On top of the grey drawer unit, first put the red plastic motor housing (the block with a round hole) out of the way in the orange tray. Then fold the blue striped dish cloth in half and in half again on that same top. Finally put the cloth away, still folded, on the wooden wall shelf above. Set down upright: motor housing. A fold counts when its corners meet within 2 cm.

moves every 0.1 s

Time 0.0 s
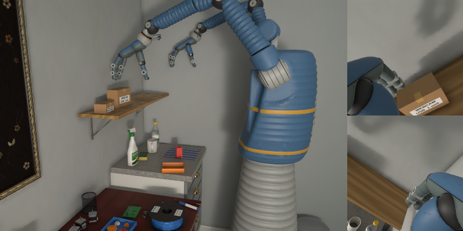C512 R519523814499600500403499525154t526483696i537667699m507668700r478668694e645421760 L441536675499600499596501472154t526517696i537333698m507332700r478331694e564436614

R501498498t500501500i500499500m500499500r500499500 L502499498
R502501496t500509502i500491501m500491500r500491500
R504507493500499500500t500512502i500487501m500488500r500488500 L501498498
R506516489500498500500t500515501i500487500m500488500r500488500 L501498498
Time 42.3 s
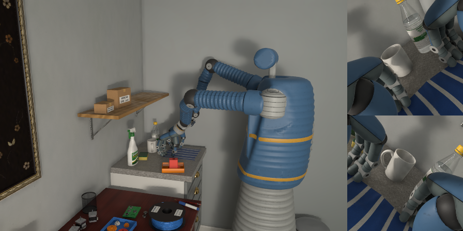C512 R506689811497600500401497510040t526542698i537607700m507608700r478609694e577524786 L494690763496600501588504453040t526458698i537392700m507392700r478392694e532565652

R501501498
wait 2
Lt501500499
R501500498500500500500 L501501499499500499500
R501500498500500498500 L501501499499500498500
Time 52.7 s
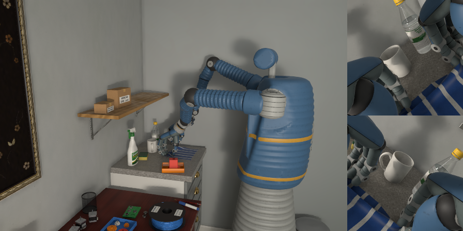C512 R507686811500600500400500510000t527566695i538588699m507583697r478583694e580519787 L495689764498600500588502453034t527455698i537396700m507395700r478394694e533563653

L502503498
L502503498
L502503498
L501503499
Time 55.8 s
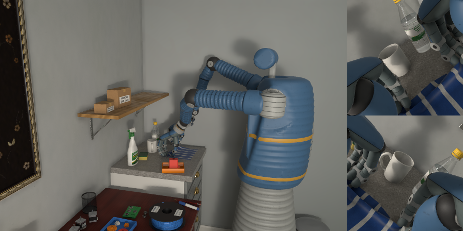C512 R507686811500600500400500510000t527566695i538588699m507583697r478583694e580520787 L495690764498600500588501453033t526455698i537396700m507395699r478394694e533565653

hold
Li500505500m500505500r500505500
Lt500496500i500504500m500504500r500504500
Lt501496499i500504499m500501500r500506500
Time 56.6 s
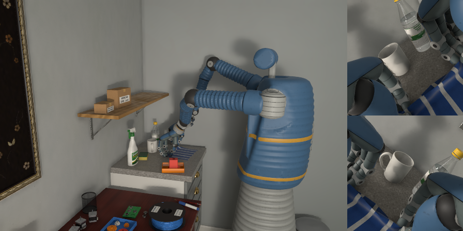C512 R507686811500600500400500510000t527566695i538588699m507583697r478583694e580519787 L495691764499600499588501453001t528435694i537411697m507407697r478407694e533565653

Lt500499500r500502500
Lt500502501i500500501m500499501
Lt500504502i500499501r500502500
Lt499505502i500498501m500499501
Lt499505502i500497501r500502500
Lm500500501
Lt500504501
Lt500504501
L503502498i500498501
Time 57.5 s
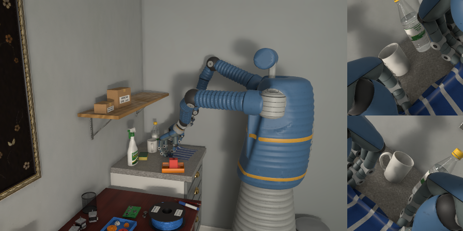C512 R507686811500600500400500510000t527566695i538588699m507583697r478583694e580520787 L495690764499600499588501453007t527441697i537410698m507407699r478411694e533565653

hold
Lt500504501i500498501
hold
Lt500503501r500501500
Lt500496499i500501500m500501500
L503501498t501487496i500506498m500504499
Lt502478493i500511496m500506498
Li500510497m500505498
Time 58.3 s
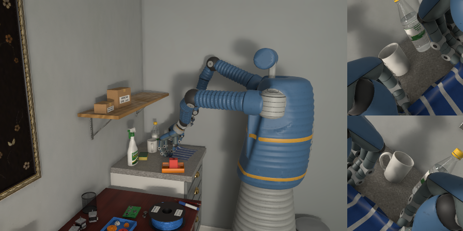C512 R507686811500600500400500510000t527566695i538588699m507583697r478583694e580520787 L495691764499600499588501453000t527436695i537412698m507411698r478412694e533565653

L502501498t502483494m500504499r500501500
Li499511496
Lt502483494i499512496m500502500r500502500
hold
L502501498t502482494
Li499513496m500502500r500501500
hold
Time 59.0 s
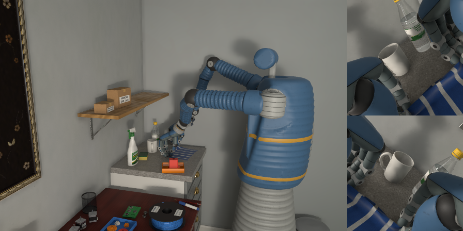C512 R507686811500600500400500510000t527566695i538588699m507583697r478583694e580520787 L495690764499600500588501453000t527435696i537412699m507415697r478414694e533565653

L502501498t502481493m500502499r500501500
Li500514495m500502499r500502500
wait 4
R502498498500500501500 L503499498
R502497498 L503497498
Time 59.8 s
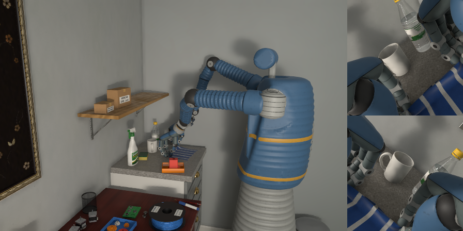C512 R507685811499600500400499510000t527566695i538588699m507583697r478583694e580520787 L495690764499600499588501453000t527435696i537412699m507416697r478416694e533565653

L503493498
R502496497 L503490498500500501500
R503496496 L503486498
R505495496 L504485498
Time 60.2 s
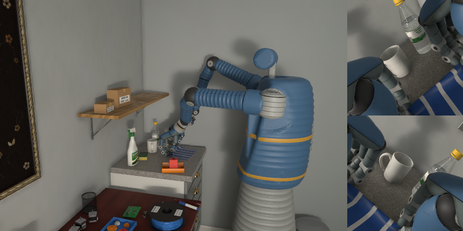C512 R507685811499600500401499510000t527566695i538588699m507583697r478583694e580519787 L496688764498600500588502453000t527435696i537412699m507416697r478416694e533562653

R506492496 L505485497
R506488496 L506485496
R506485495 L508484495
R508483495 L510483495
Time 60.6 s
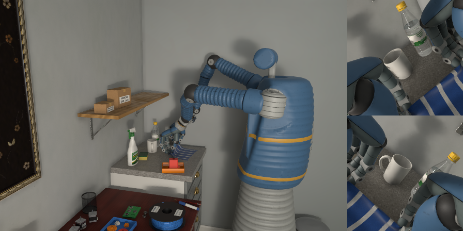C512 R509681810498600500401498510000t527566695i538588699m507583697r478583694e581516786 L498683763498600500588502453000t527435696i537412699m507416697r478416694e533558652

R510484494 L511483495e499497498
R511484495 L512483495
R512485494 L513484495
R512485494 L515485495
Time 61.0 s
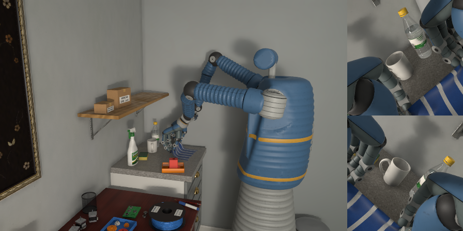C512 R512676809498600500401498510000t527566695i538588699m507583697r478583694e584511785 L501678762498600500588502453000t527435696i537412699m507416697r478416694e532553650

R513486494 L515485495
R514487494 L514487495
R515489494 L514488495
R514489494 L513489495
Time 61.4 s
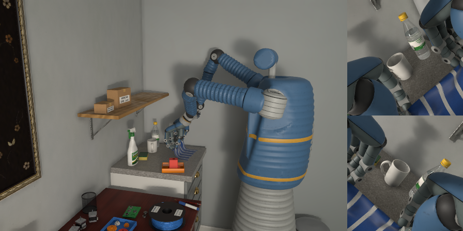C512 R517672808498600501401498510000t527566695i538588699m507583697r478583694e586506784 L506674761498600500588502453000t527435696i537412699m507416697r478416694e532549650

R513491494 L513491495
R512493494 L512493496
L508495497
R505497497
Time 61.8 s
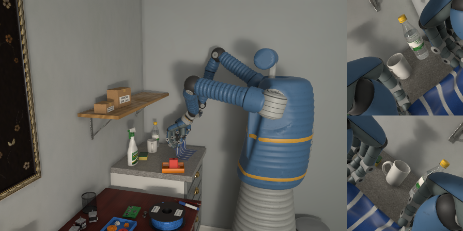C512 R520670807498600500401498510000t527566695i538588699m507583697r478583694e588503783 L509672760498600500588502453000t527435696i537412699m507416697r478416694e533546649

hold
hold
hold
hold
hold
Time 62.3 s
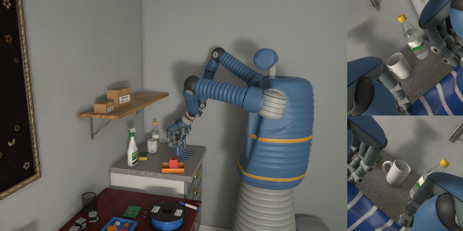C512 R520670807499600500401499510000t527566695i538588699m507583697r478583694e589503784 L509672760498600499588501453000t527435696i537412699m507416697r478416694e533546650

hold
R501498497
hold
hold
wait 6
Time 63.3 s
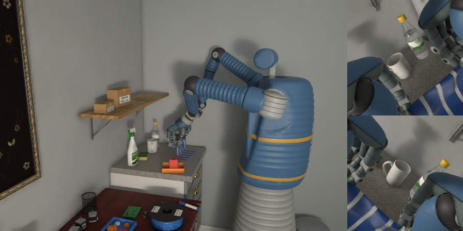C512 R521670807499600500401499510000t527566695i538588699m507583697r478583694e588503784 L509672760498600499588501453000t527435696i537412699m507416697r478416694e533546649

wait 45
R503499497501500502500 L502498498501500501500
R505499495501500503500 L504498497501501502500
R509500493502501505500 L505499496501501504500
R512499492502501506500 L506499495502501506500e501505504
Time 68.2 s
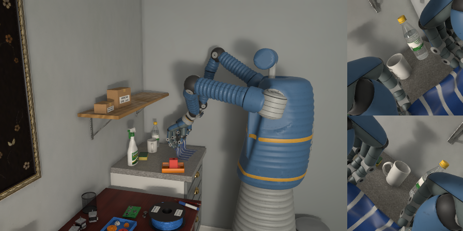C512 R521670806496600501401496510000t527566695i538588699m507583697r478583694e587503781 L510672760497600500588503453000t527435696i537412699m507416697r478416694e533545649

R514500492502501507500 L508500494502501508500e500508503
R516500492503501508500 L509500494503501509500e498511500
R516502491503502508500 L509502493503502509500e498514500
R516503491503502509500e487517497 L508502494503502509500e498516500
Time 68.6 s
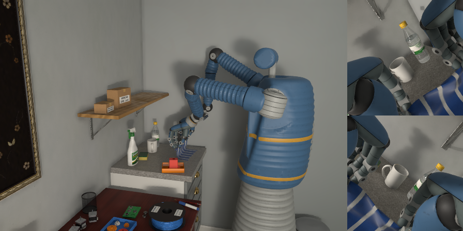C512 R526671804486599505402485511000t527566695i538588699m507583697r478583694e583505778 L512672758486599504586514452000t527435696i537412699m507416697r478416694e532546649

R515503492503502509500 L507502494503502509500
R514503492503501509500 L507502494503501509500
R513505492503501509500 L507503494503502509500
R512505492502501509500 L506504495502501509500
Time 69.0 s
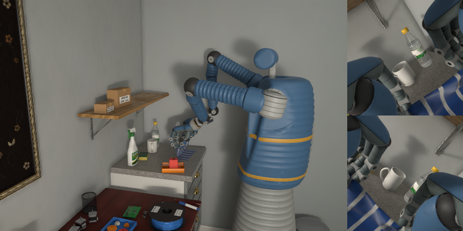C512 R530672802475596509404474513000t527566695i538588699m507583697r478583694e579510778 L513673757475596508583526451000t527435696i537412699m507416697r478416694e532548650

R511506492502502509500 L505504495502502509500
R510505493502502509500 L505505496502501509500
R510508493503502509500 L505507496503502509500
R508508494503501509500 L504508496503501509500
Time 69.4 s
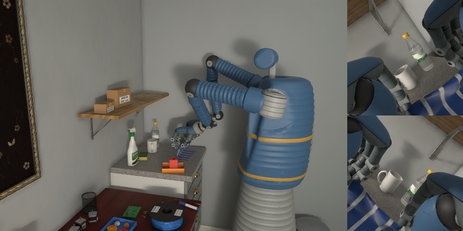C512 R533673800464593513408463514000t527566695i538588699m507583697r478583694e577518783 L514675756465593512579536450000t527435696i537412699m507416697r478416694e534551653

R508511494503501509500 L503510496503502509500
R507513494503501509500 L504512496503502509500
R507515494502501509500 L504514496503502510500
R507516496502501510500 L504514496503501510500
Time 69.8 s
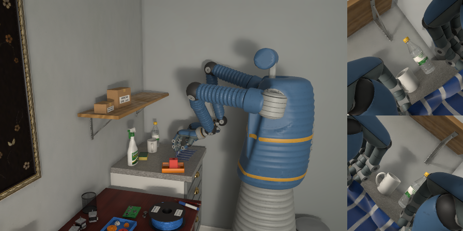C512 R534677799455588518413453514000t527566695i538588699m507583697r478583694e575531788 L514679755455588517573547450000t527434696i537412699m507416697r478416694e536556656

R506516496502501509500 L504514497503501509500e505530509
R506515497502501508500 L503513497502501507500
R504511497502501506500 L502510497502501506500e498530498
R503508497502501504500 L501507497e497526496
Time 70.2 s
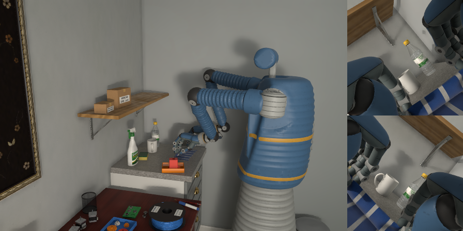C512 R536683799447582520418444513000t527566695i538588699m507583697r478583694e574544793 L514684755447583520567555450000t527434696i537412699m507416697r478416694e538564659

R502504497 L502503498501500502500t503481493e497520496
R501500498
Rt502518494
hold
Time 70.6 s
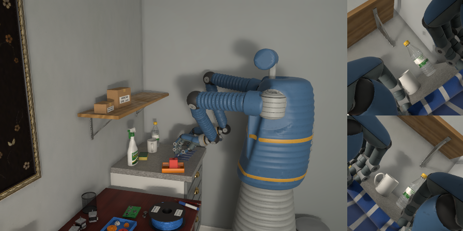C512 R536684798446581522419442513000t527566695i538588699m507583697r478583694e574548793 L514685755446581521566557451000t527434696i538412699m507416697r478417694e537568657

Lm501502499
Rt502518493m501496499
hold
R500498499i499486495
R500498499500500501500r500499500
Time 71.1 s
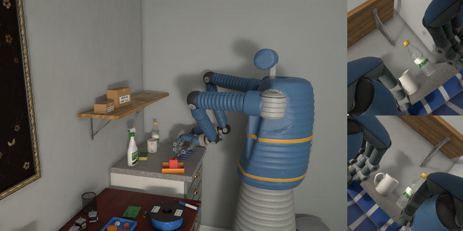C512 R536684799446581522419443513000t527567696i538588700m508584698r478583694e574548793 L514685755446582521566556451000t527434696i538412699m508415697r478417694e537568657

hold
hold
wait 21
R500497498 L501497498
R500496498t501511495i499491496m500501499r500505500 L501496497t502488496i499509497m500498500r499496500
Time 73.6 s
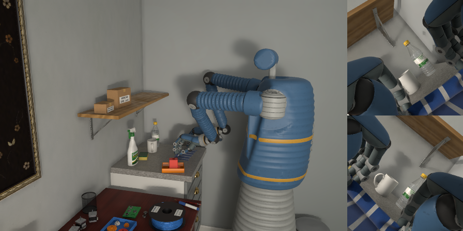C512 R536684799445581521420442513000t527567696i538588700m508583698r478582694e574548793 L514685755446582521566556451000t527434696i538412699m508415697r478417694e537568657

R501493497t500493500i499505499m499513501r500510499 L501494497t501506500i499495499m499487501r499485501
R502492497t500478502i499515500m500514500r500517500 L502492496t500521502i499485500m500485501r500476501
R503491497t500475503i499518501m500520502r500521500 L503492497t500524502i500483500m500484501r501483500
R504492497i500515501m500514501r500516500 L504493497t499518502i500485501m500488501r501490499
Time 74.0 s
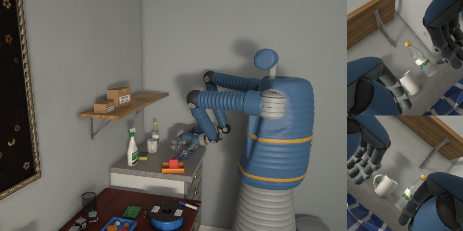C512 R536682798445581522420442513018t527553697i537598699m507596698r478596694e575546793 L515683754446581521566557451019t527447697i537402699m507402698r478397695e536567657

Ri500506500 L503495498i500494500
Rt500498500 Lt500502500
hold
hold
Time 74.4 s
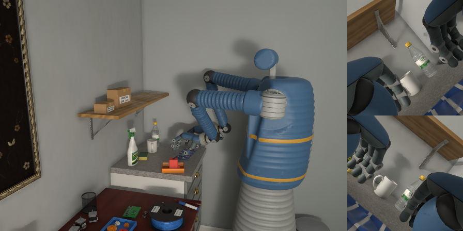C512 R536681798445581521420442513040t527542698i537608699m507608699r478608693e575545793 L515682754446582521566556451040t526458698i537393699m507392699r478392694e536566657

hold
R500498499499500499500 L501498499500500499500
R500498499499500497500 L501497499499500497500
R498499500498499495500 L500496499498500495500
R498500500498499492500 L500495500496500492500
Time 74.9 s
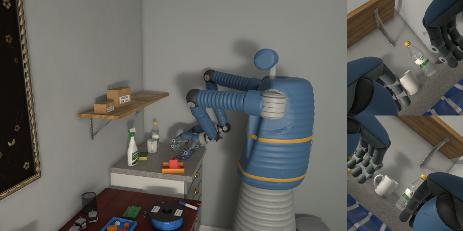C512 R536681798447583520418444514040t527542698i537608699m507608699r478608693e575543792 L515682754448583520568554450040t526458698i537393699m507392699r478392694e535565656

R497500500497499490500 L500496499495500489500
R497500500496499488500 L501496500494500487500
R497500500495499487500 L501496500494500485500
R496500501495499486500 L501495500494500484500
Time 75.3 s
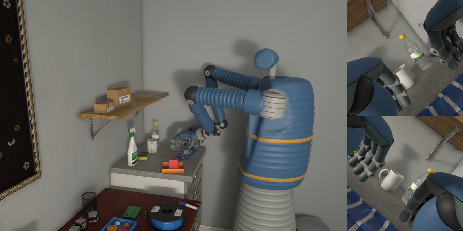C512 R535683798458589515411456515040t527542698i537608699m507608699r478608693e575534789 L516682754460591514575541447040t526458698i537393699m507392699r478392694e533559652

R497500501496499486500 L501497500493500484500
R497501501496499485500 L501498500493500484500
R497501501496499485500 L501499501494500484500
R496501501495499485500 L501500501494500483500
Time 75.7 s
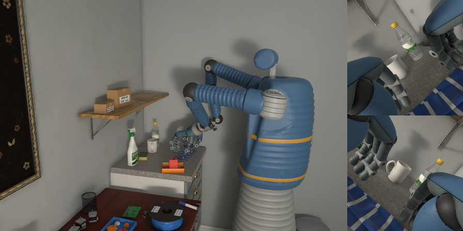C512 R535685798474596509405473516040t527541698i537608699m507608699r478609693e575524783 L517682754479598504581520445040t526459698i537393699m507392699r478392694e531555649

R496501501495499486500 L500501501494500484500
R497501501496499487500 L501502501494500485500
R498501501497499488500 L501502500495500487500
R498500500497499490500 L502502500497500488500
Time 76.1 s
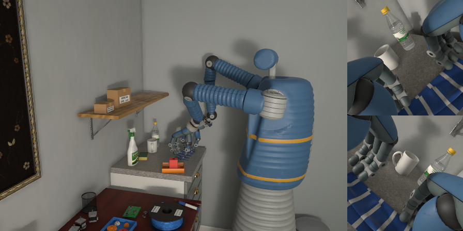C512 R534687799491600503402490515040t527541698i537608699m507608699r478609693e577517780 L519684754498600496583499444040t526459698i537392699m507392699r478392694e530554647

R499500500498500492500 L501501499498500491500
R500499500499500495500 L500501499499500493500
R500499500500500497500
L501499499500500499500
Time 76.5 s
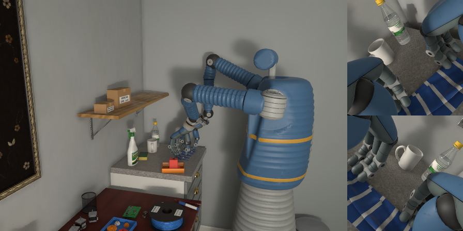C512 R534688799499600500401499515040t527541698i537608699m507608699r478609693e578515780 L519685754508599493582489444040t526459698i537392699m507392699r478392694e529556646

hold
hold
hold
R501498498
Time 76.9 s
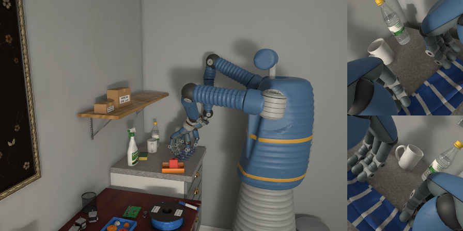C512 R534688799499600500401499515040t527541698i537608699m507608699r478609693e578515780 L519685754508599493582490444040t526459698i537392699m507392699r478392694e529556646

R501498498
R501498497
hold
hold
hold
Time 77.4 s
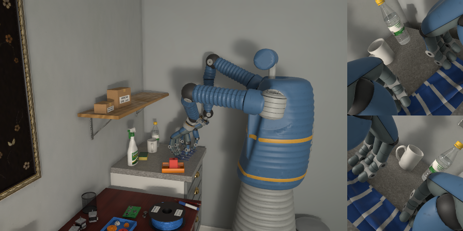C512 R534688799499600500401499515040t527541698i537608699m507608699r478609693e578515780 L519685754508599493582490444040t526459698i537392699m507392699r478392694e529556646

R502499498t500504500i500497500m500496500r500497500 L501499498
R504499498t500505500i500496500r500496500 L501500498
R505499498t500505500m500495500r500496500 L501502498
R505498498t500504500i500496500m500495500r500496500 L501502498e500512502
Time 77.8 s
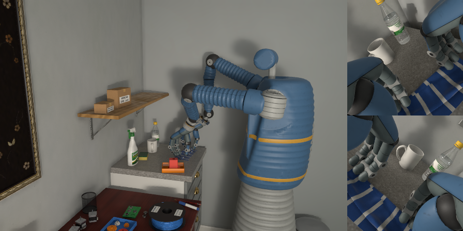C512 R535688799499600500401499515031t527547698i537604699m507603699r478604693e578515780 L519685754508599493582490444040t526459698i537392699m507392699r478392694e529556646

R505498498t500504500i500496500m500495500r500496500 L501502499
Ri500496500m500495500r500496500 L500501499
R503499498t499504500i500496500m500495500r500496500 L500501499
Rt499504500i500496500m500495500r500496500
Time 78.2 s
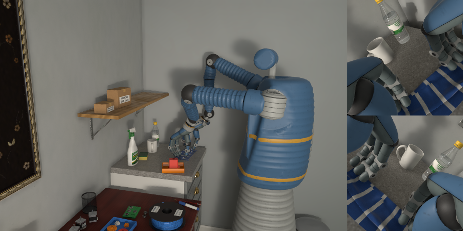C512 R536688799499600500401499515020t526551698i537598699m507596699r478599693e578515780 L519686754508599493582490444040t526459698i537392699m507392699r478392694e529558646

Rt500504500i500496500m500495500r500496500
R501498498t500504500i500496500m500495500r500496500
Rt500504500i500496500m500495500r500496500
Rt500504500i500496500m500495500r500496500
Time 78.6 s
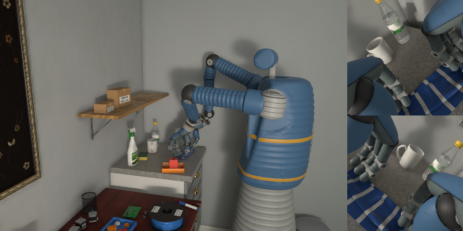C512 R536688798499600500401499515010t527556698i537593700m507590700r478594693e578515780 L519687754508599493582490444040t526459698i537392699m507392699r478392694e529558646

Rt500504500i500496500m500495500r500496500
Rt500504500i500495500m500495500r500496500
Rt500504500i500495500m500495500r500496500
Rt500504500i500495500m500495500r500496500
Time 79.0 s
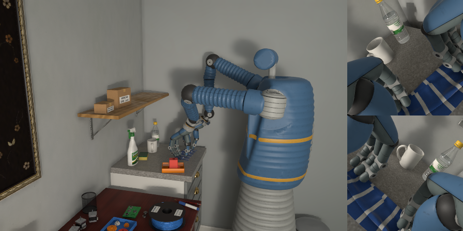C512 R536688798499600500401499515000t527561698i537588700m507584700r478589693e578515780 L519687754508599493582490444040t526459698i537392699m507392699r478392694e529558646

Rt500504500i500495500m500496500r500496500
R501498499t500504500i500495500m500497500r500496500
Rt500505500i500494500r500496500
Rt500505500r500495500
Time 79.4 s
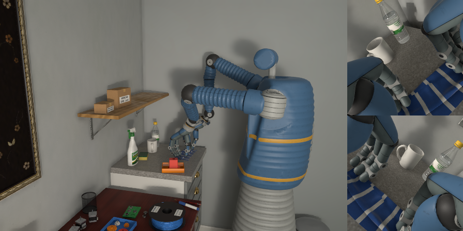C512 R536688798499600500401499515000t527564699i537584701m507580700r478584694e578515780 L519686754508599493582490444040t526459698i537392699m507392699r478392694e529558646

Rt500506500
Rt501511496i500491497m500497498
Rt502522492i499487495m500495497
Rt503529488i499483493m501493496
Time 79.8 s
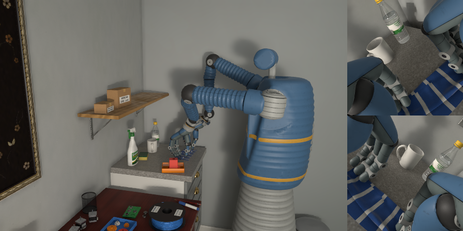C512 R536688798499600500401499515000t526565699i537580700m507578698r478581693e578515780 L519687754508599493582490444040t526459698i537392699m507392699r478392694e528558646

hold
L501499499
hold
Rm500495498 L501500499
L501500498
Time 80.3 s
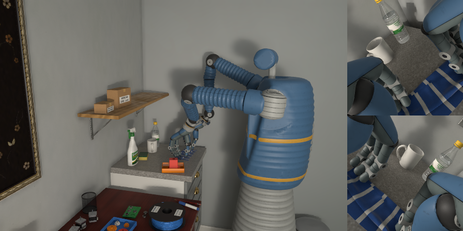C512 R536688799499600500401499515000t526565699i538579700m508577698r478581693e578515780 L519687754508599493582490444040t526459698i537392699m507392699r478392694e529558646

L501500498
L501500498
L501500498
L501501498
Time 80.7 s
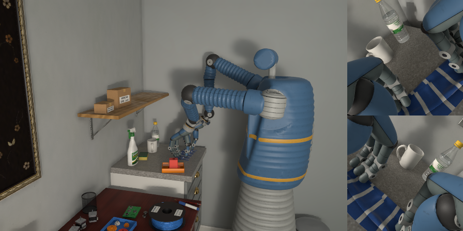C512 R536688798499600500401499515000t526565699i538579700m507577698r478581693e578515780 L519687754508599493582490444040t526459698i537392699m507392699r478392694e529558646

hold
hold
L501500499
hold
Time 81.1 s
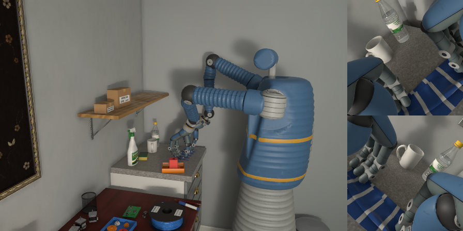C512 R536688798499600500401499515000t526565699i538579700m507577698r478581693e578515780 L519688754508599493582490444040t526459698i537392699m507392699r478392694e529559646

L502501498
hold
L501500498
hold
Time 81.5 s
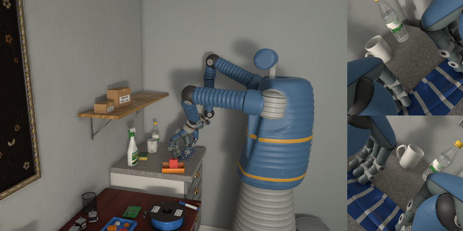C512 R536688798499600500401499515000t526565699i538579700m507577698r478581693e578515780 L519689754508599493582490444040t526459698i537392699m507392699r478392694e529559646

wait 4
L501499498
L501500498
L502501498
hold
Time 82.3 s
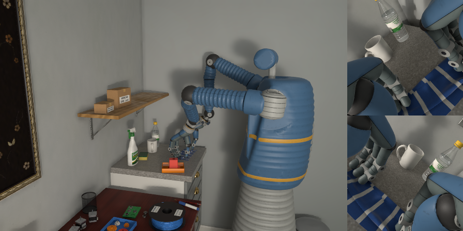C512 R536688798499600500401499515000t526565699i538579700m507577698r478581693e578515780 L519689754508599494582490444040t526459698i537393699m507392699r478392694e529559646

L502501498i500499501
L501500498
hold
hold
L499500499
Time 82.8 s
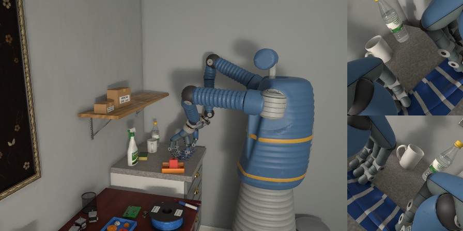C512 R536688798499600500401499515000t526565699i538579700m507577698r478581693e578515780 L519689754507600494582490444040t526459698i537393700m507392699r478392694e529559646

L497500500
L495500501
L494500501
L493500501i501497501
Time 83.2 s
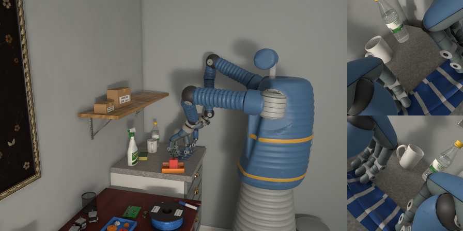C512 R536688798499600500401499515000t526565699i538579700m507577698r478581693e578515780 L518689755508599493582490444040t526459698i537394699m507392699r478392694e529560647

L493500501i501496501
L494500501
L494500501
R501498499 L494500500i500495500
